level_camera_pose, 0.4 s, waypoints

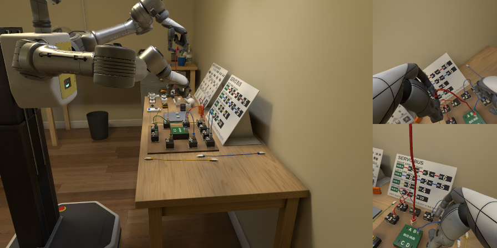R -34 290 1125, -5 91 42, 99 0 13, 17, tips 16 28 122, 17 74 124, 7 47 80, -11 43 71. L -38 106 1217, 0 100 1, -99 0 -13, 0, tips 18 -39 122, 19 -62 123, 7 -49 68, -11 -46 60. Base. Camera 1285, 0 35 94, 100 -1 0
R492573531495591542599500513017t500500500i500500500m500500500r500500500 L490526554500600501401500487000t500500500i500500500m500500500r500500500 B500500500

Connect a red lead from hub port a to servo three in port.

R490572531497589545600499508017m500500499 L489526554500600501403500476001t502474486i505524485r500501500
